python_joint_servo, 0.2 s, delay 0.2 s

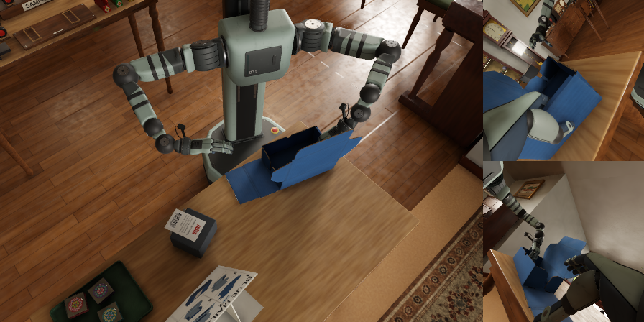R joints 116 94 45 115 4 -48 -96, 394 -236 880, 9 74 -66, 42 58 70, 81, tips 13 -12 102, 17 91 103, 3 90 104, -11 92 101. L joints 95 59 84 110 51 -21 -114, 443 157 808, 1 -6 -100, -14 99 -6, 3, tips 13 -35 102, 17 -50 104, 4 -51 104, -10 -51 100. Torso joints 604. Base. Camera 1161 -398 2017, -52 16 -84, 28 96 1
right.servo_j([2.031, 1.637, 0.783, 2.001, 0.064, -0.840, -1.682])
right.gripper.move(0.081)
right.move_thumb(0.013, -0.012, 0.102)
right.move_index(0.017, 0.091, 0.103)
right.move_middle(0.003, 0.090, 0.104)
right.move_ring(-0.011, 0.092, 0.101)
left.servo_j([1.650, 1.026, 1.466, 1.913, 0.887, -0.359, -1.987])
left.gripper.move(0.003)
left.move_thumb(0.013, -0.035, 0.102)
left.move_index(0.017, -0.050, 0.104)
left.move_middle(0.004, -0.051, 0.104)
left.move_ring(-0.010, -0.051, 0.100)
torso.move(0.604)
base.move(0.000, 0.000, 0.000)

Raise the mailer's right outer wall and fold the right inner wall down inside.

right.servo_j([1.953, 1.592, 0.655, 1.858, -0.160, -1.155, -1.851])
right.gripper.move(0.064)
right.move_thumb(0.013, 0.003, 0.104)
right.move_index(0.017, 0.078, 0.105)
right.move_middle(0.003, 0.078, 0.105)
right.move_ring(-0.011, 0.078, 0.102)
left.servo_j([1.661, 1.003, 1.448, 1.879, 0.904, -0.418, -2.061])
left.gripper.move(0.000)
left.move_thumb(0.017, -0.062, 0.087)
left.move_index(0.017, -0.031, 0.095)
left.move_middle(0.004, -0.040, 0.098)
left.move_ring(-0.009, -0.045, 0.097)
